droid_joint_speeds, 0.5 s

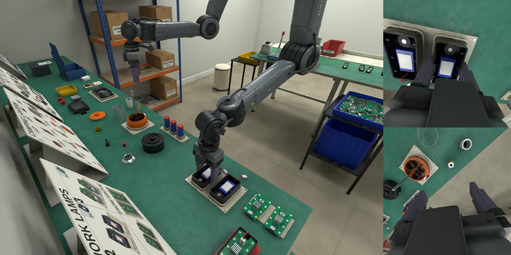R joints 18 -2 -9 78 8 -96 1, 530 -182 210, 0 0 -100, 0 -100 0, 94. L joints -14 -4 18 85 -2 -71 17, 296 336 30, -1 0 -100, 56 -83 0, 56. Torso joints 683. Base. Camera 440 815 575, -15 -81 -57, -98 18 0

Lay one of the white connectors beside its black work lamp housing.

[0.00, 0.00, 0.00, 0.00, 0.00, 0.00, 0.00, 0.00, -0.03, -0.01, 0.00, 0.11, 0.00, -0.08, 0.00, 0.28, 0.000, 0.000, 0.000, 0.000]
